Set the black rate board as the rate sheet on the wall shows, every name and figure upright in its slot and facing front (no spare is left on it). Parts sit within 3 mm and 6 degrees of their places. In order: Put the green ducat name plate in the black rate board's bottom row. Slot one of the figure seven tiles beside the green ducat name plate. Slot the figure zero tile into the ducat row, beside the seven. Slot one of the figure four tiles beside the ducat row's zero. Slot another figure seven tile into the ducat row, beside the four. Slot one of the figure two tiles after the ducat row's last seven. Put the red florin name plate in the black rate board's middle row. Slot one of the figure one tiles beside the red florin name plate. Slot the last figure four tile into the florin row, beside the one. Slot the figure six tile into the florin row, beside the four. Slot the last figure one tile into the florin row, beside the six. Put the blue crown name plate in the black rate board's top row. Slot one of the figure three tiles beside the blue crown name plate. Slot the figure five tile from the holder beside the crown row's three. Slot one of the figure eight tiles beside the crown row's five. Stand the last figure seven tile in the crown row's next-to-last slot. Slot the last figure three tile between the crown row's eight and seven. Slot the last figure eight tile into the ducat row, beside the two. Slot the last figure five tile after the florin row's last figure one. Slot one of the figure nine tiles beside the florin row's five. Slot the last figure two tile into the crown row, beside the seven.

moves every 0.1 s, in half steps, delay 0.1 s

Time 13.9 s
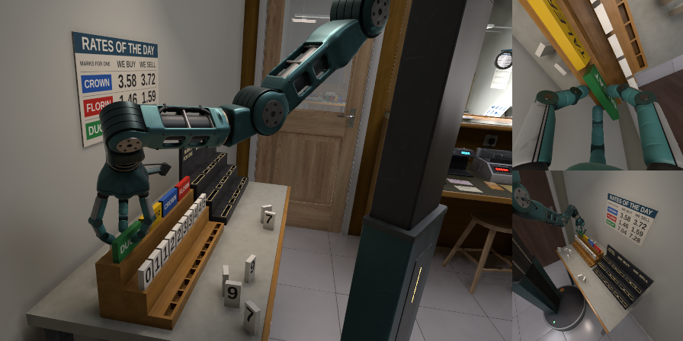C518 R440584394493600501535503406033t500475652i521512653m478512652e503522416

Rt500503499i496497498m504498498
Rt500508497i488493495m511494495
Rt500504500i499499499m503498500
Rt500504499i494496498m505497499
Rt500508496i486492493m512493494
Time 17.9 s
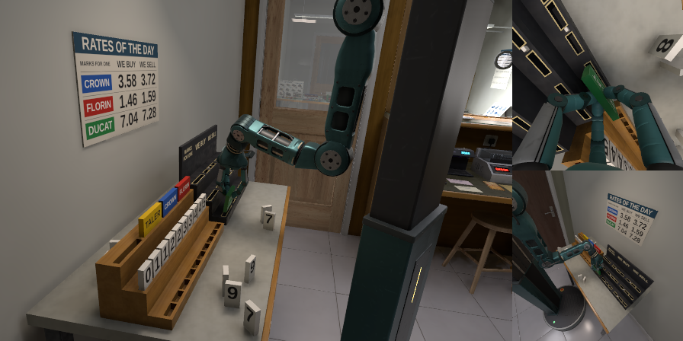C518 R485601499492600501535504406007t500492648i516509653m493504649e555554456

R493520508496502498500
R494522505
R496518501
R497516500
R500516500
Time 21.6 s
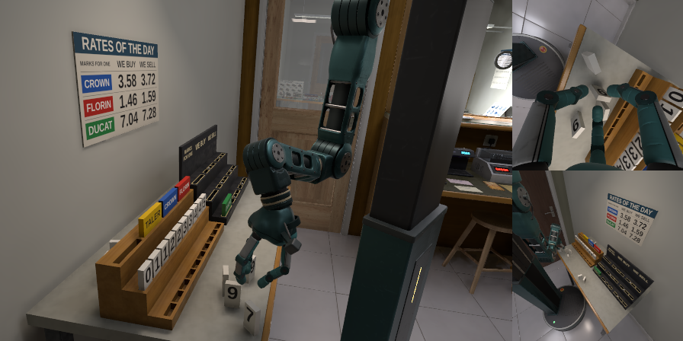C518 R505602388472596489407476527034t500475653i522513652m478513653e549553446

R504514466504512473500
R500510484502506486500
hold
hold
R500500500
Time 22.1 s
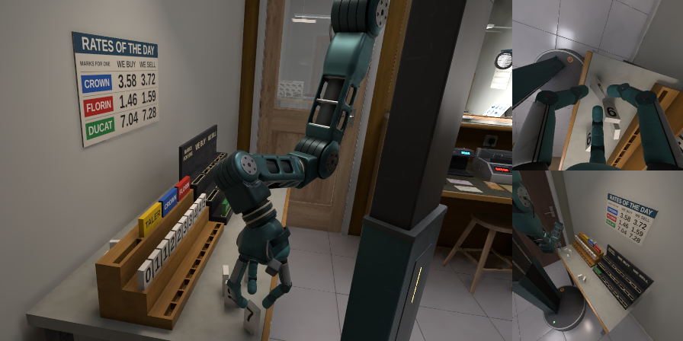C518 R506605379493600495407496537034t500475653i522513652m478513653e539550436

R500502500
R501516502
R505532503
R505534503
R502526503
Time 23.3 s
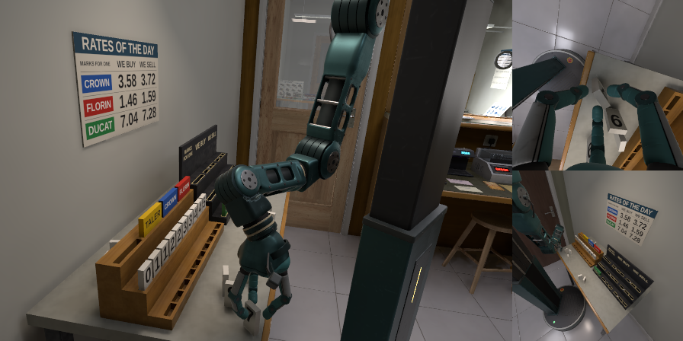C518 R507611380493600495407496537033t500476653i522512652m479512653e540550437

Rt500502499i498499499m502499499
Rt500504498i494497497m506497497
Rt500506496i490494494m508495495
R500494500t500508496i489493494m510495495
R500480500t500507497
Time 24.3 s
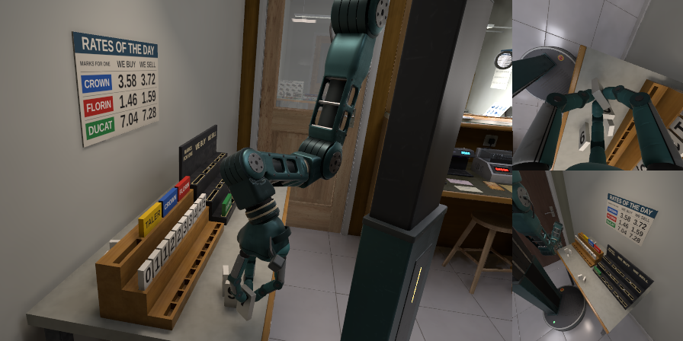C518 R503603382480598493407484532011t500488651i516509652m490506650e543551440

R424446584504468563500
R426440590510466561500
R426440593517464556500
R426440593520464551500
R429438597525462544500
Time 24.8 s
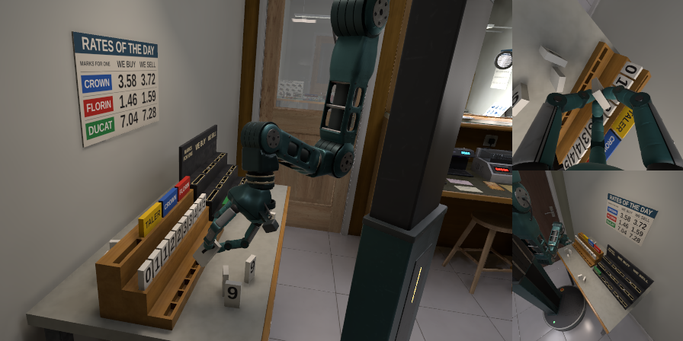C518 R482589403437576484423437505011t500488650i516509652m490506650e554554453

R433436602530460537500
R439440610534460529500
R443444615536460525500
R448446621539460520500
R453450627542460515500
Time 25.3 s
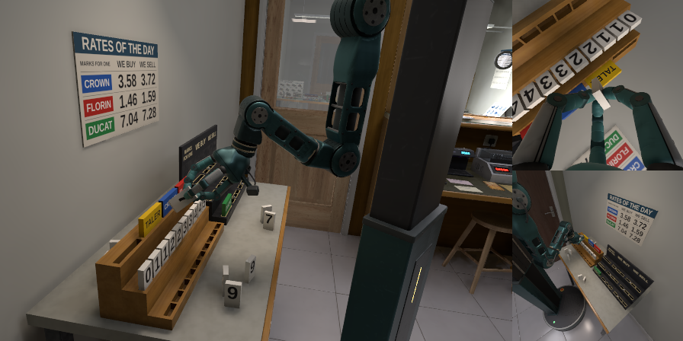C518 R465573430424559474451421463011t500488650i516509652m490506650e558554455

R461456631545460508500
R470464632547458501500
R478478636547458495500
R493492639549458491500
R513506635550458486500
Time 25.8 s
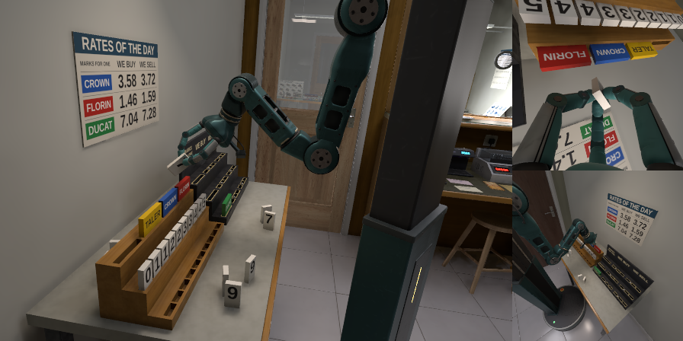C518 R457563464432567470477441422011t500488650i516509652m490505650e545553458

R532522630549456478500
R546540622546458474500
R557552616542460472500
R562564607539462469500
R565572597536464468500
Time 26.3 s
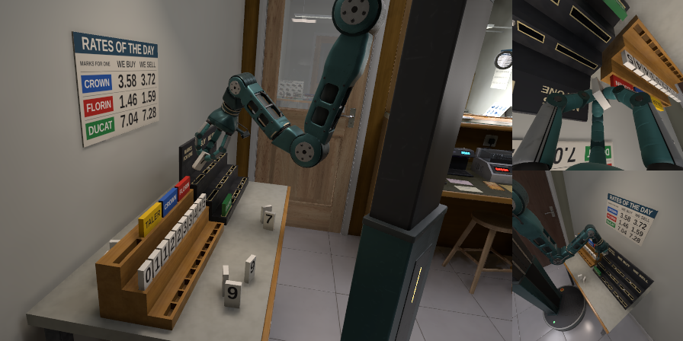C518 R466570497457588479505479402011t500488650i516509652m491505650e541552465

R567580587535468467500
R566586573532470469500
R556592557524474473500
R541590539519482479500
R522572518511490488500
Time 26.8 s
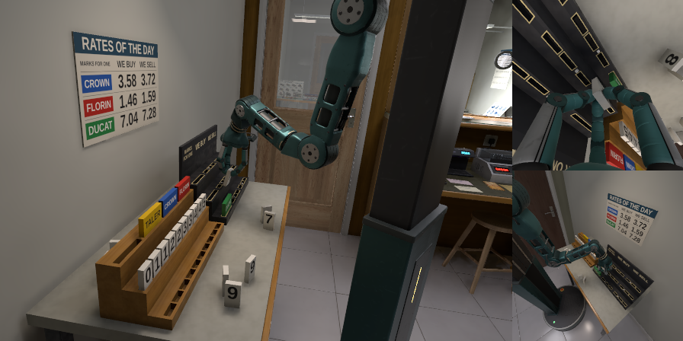C518 R484591518487599497531501405011t500489650i516509652m491505650e546553464

R507548505
R500522500502498499500
hold
R500500500
hold
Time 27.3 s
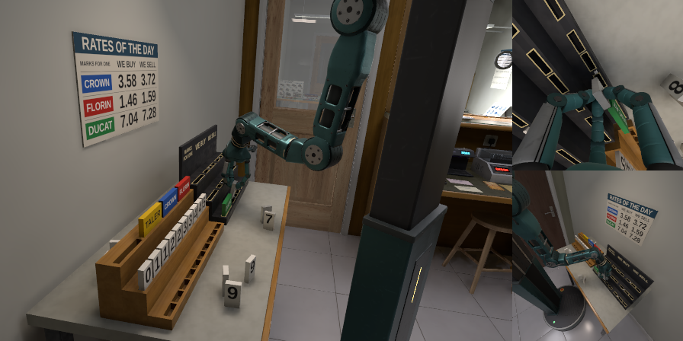C518 R487602521492600501535504407011t500489650i516509652m491505650e548553462

R500502500499500498500
R503506500498502494500
R501508502498504491500
R500508500
R500508500
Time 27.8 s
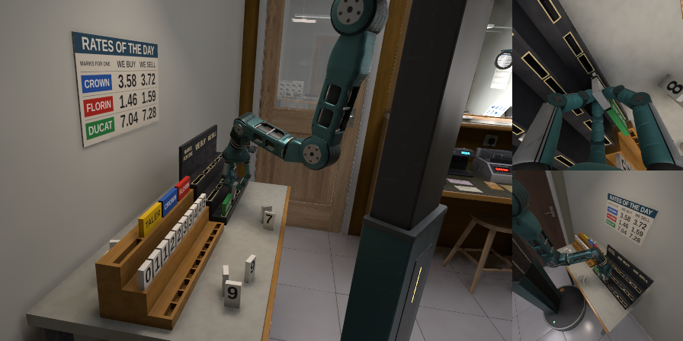C518 R487603521496600500534502406011t500489650i516509652m491505650e547553463

R501512502
R501514502
R500514500
R498516501501500504500
R498520501500500510500
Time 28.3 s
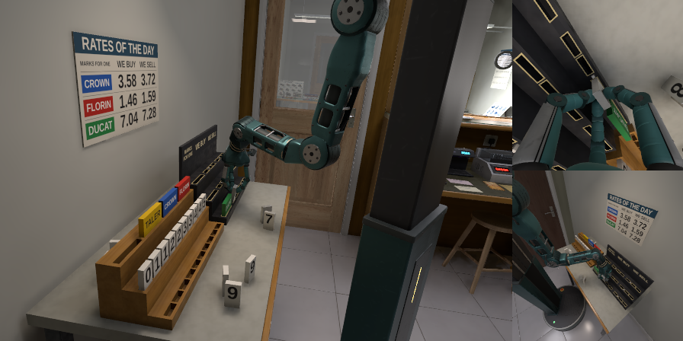C518 R487606521496600500534502406010t500489650i516509652m491505650e547553463

R498518501502500512500
R500510500
hold
hold
R502504499500500500500
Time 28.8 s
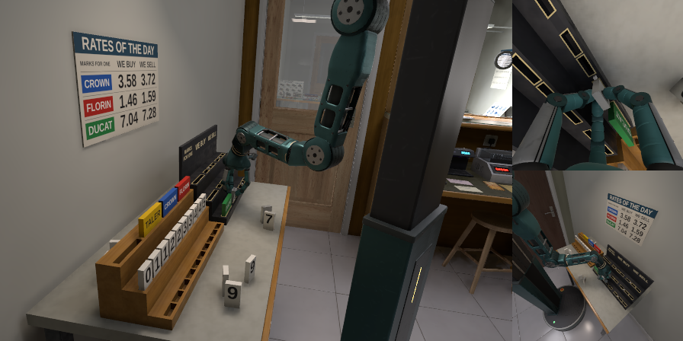C518 R487609521490600501534504406010t500489650i516509652m491505650e549553462

R502502499t500501499i492495496m502499498
R502500499t500494501i499499499m495503501
R503496500t500488502i505503500m489506502
R501478502t500487502i506503501m488507503
R499460498t500490501i506503501m489506502
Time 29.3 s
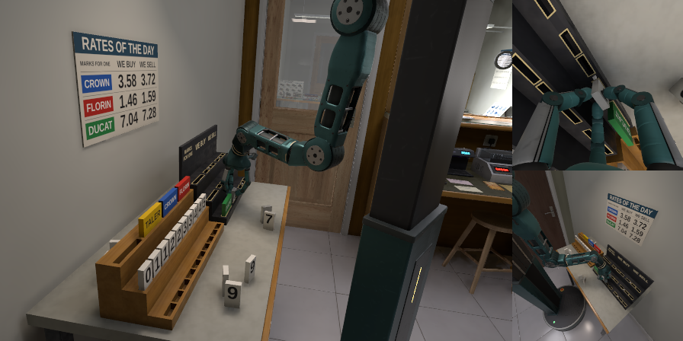C518 R487608521490600501534504406023t500480652i518510651m484509651e549553462

R493452482501500502500t500497501i503502501m496503501
R487454459501498502500
R478454425502496503500t500501500
R470454398502496503500
R463456384502496503500
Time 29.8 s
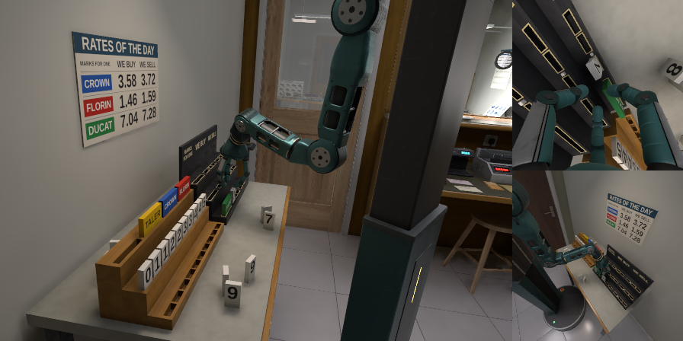C518 R484596510488599503535507407034t500475653i522513653m478513653e551553459

R459458379502496503500m501500500
R456462374502496503500
R456466371501496504500
R455470370501496504500
R455476370501496504500
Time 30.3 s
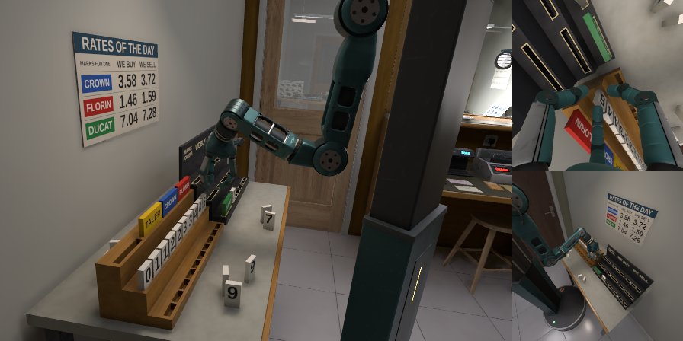C518 R473586478485599506538512408034t500475652i522513653m478513653e551553456

R456478369500496503500
R457480366500496503500
R459480366500496503500
R461480365501498504500
R462484366
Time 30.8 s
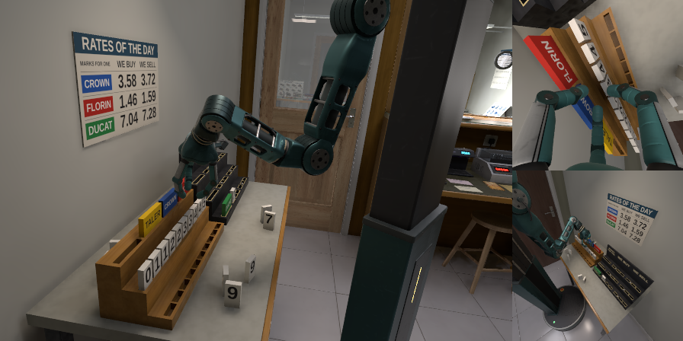C518 R462580444481598507540515410034t500475652i522513653m478513652e538551448

R463490368
R470494370
R477498369496500498500
R481510367495504497500
R483522367493506495500
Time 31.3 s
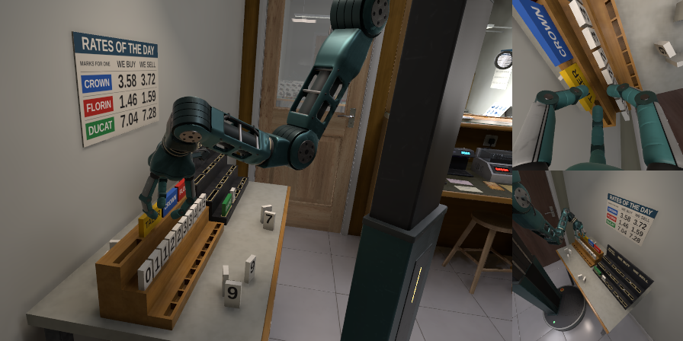C518 R454579409481598507540515409034t500475652i522513653m478513653e524543430

R486536380492506493500
R488546405491506495500
R491554441492506496500
R496556473495504497500
R499550493
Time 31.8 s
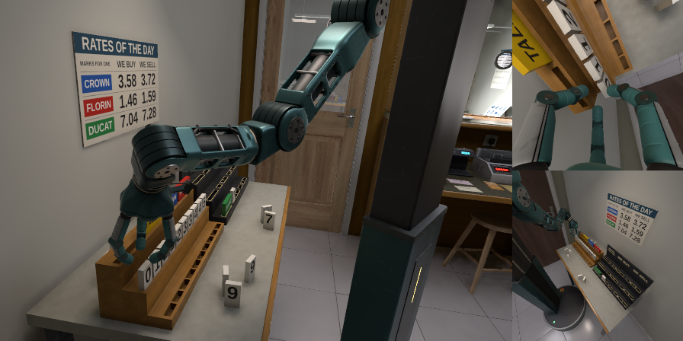C518 R451590385485599504535508407034t500475652i522513653m478513653e513528413

R500538500
R501522502
hold
hold
hold
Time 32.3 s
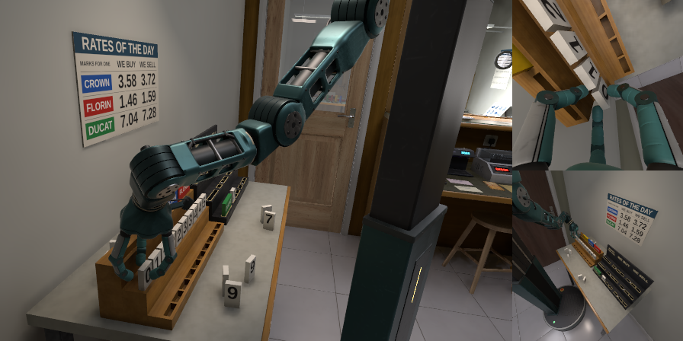C518 R451597384486599503535507406034t500475652i522513653m478513653e512526411

Rt500506500i495497500m505497500
Rt500511500i490494500m510494500
Rt500512500i489494500m511494500
Rt500503499i496497498m504498498
Rt500504497i492496495m506496496
Rt500507495i488493492m509495493
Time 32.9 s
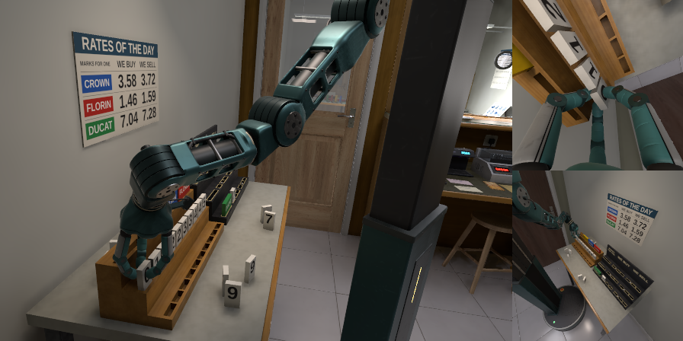C518 R451596384486599503535507406016t500485653i516509654m487508653e512526411

R500494500i489493494m509495495
R502482499
R502472499t500505498
R500466500
R497454502498500501500
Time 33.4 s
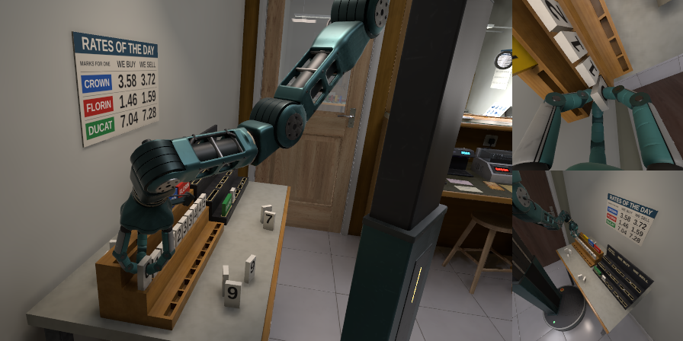C518 R452593384486599503535507407012t500487650i516509652m489506650e512527412

R493438503497498502500
R481426515493498508500
R464422532491498515500
R453430560492500519500
R450446591495502522500t500502499i490494495m504498498
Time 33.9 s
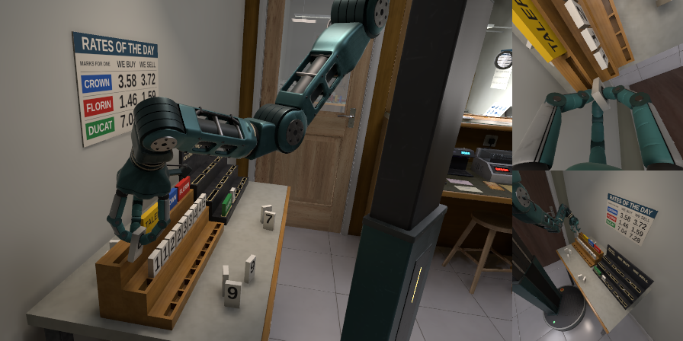C518 R447577387480598498536505407011t500488650i516509652m490506650e513530416

R462464615498502522500t500503499i489494495m505497498
R478478633499502521500i489493494m505497497
R499486639503504516500
R514488640503506510500t500503498
R528488634504506505500
